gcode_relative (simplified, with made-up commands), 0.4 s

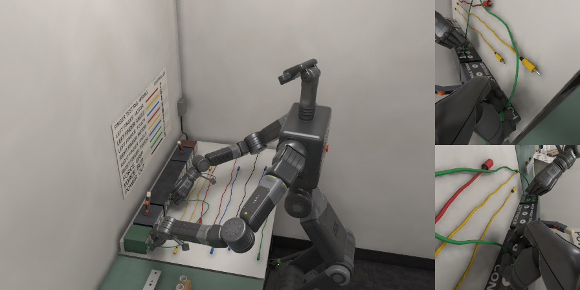R 550 108 31, 61 7 -79, -13 99 0, 0, tips 20 37 105, 20 55 106, 6 44 66, -9 40 59, -21 40 53. L 514 416 29, 59 27 -76, -11 96 26, 0, tips 18 -36 105, 19 -54 105, 6 -44 67, -10 -41 58, -22 -41 53. Base. Camera -180 1482 1296, 29 -80 -53, -94 -34 -1

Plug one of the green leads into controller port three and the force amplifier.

T1 G91 G1 X-12.0 Y-1.9 Z4.9 A0.0 B0.2 C-0.3 S8.6
T1 M100 (thumb) -0.8 -3.9 0.5
T1 M100 (index) -1.8 5.1 1.0
T1 M100 (middle) 0.0 0.4 3.5
T1 M100 (ring) 0.1 0.1 2.2
T1 M100 (little) -0.9 -0.1 3.1
T2 G91 G1 X-12.0 Y-1.4 Z2.0 A0.0 B0.4 C0.2 S8.6
T2 M100 (thumb) -0.6 4.0 0.3
T2 M100 (index) -0.8 -5.1 0.5
T2 M100 (middle) 0.1 0.3 2.2
T2 M100 (ring) 0.1 0.3 4.7
T2 M100 (little) 0.6 1.8 3.8
M100 (base) 1.0 0.0 -0.1
